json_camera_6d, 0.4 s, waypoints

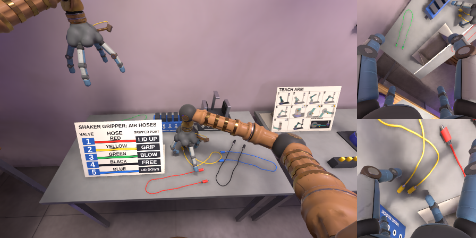R 42 176 881, 0 72 69, -95 22 -23, 93, tips 0 -62 179, 146 0 157, 0 50 179, -145 0 158. L -362 -221 666, 0 72 69, 100 -2 3, 195, tips 0 110 179, 110 0 179, 0 -110 179, -110 0 179. Base. Camera 782, 0 -72 -70
{"right": {"position": [0.042, 0.176, 0.881], "rotation": [0.320, 0.655, -0.684, -0.948, 0.220, -0.232], "gripper": 0.093, "thumb": [0.000, -0.062, 0.179], "index": [0.146, 0.000, 0.157], "middle": [0.000, 0.050, 0.179], "ring": [-0.145, 0.000, 0.158]}, "left": {"position": [-0.362, -0.221, 0.666], "rotation": [-0.037, -0.694, 0.719, 0.999, -0.025, 0.027], "gripper": 0.195, "thumb": [0.000, 0.110, 0.179], "index": [0.110, 0.000, 0.179], "middle": [0.000, -0.110, 0.179], "ring": [-0.110, 0.000, 0.179]}, "base": [0.000, 0.000, 0.000]}

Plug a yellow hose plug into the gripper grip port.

{"right": {"position": [0.036, 0.177, 0.887], "rotation": [0.323, 0.655, -0.683, -0.946, 0.222, -0.234], "gripper": 0.056, "thumb": [0.000, -0.043, 0.176], "index": [0.146, 0.000, 0.157], "middle": [0.000, 0.029, 0.163], "ring": [-0.146, 0.000, 0.158]}, "left": {"position": [-0.362, -0.221, 0.666], "rotation": [-0.037, -0.695, 0.718, 0.999, -0.024, 0.028], "gripper": 0.195, "thumb": [0.000, 0.110, 0.179], "index": [0.110, 0.000, 0.179], "middle": [0.000, -0.110, 0.179], "ring": [-0.110, 0.000, 0.179]}, "base": [0.000, 0.000, 0.000]}
